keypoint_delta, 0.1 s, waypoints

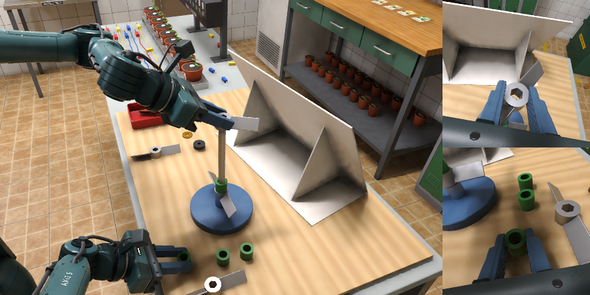R -76 624 404, 79 50 35, 40 0 -91, 26. L 5 378 552, 77 57 29, 36 0 -93, 29. Camera 656, 0 63 77, 100 0 0

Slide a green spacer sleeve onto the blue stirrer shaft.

R500500501510500477489500523 L500506501490500525510500471
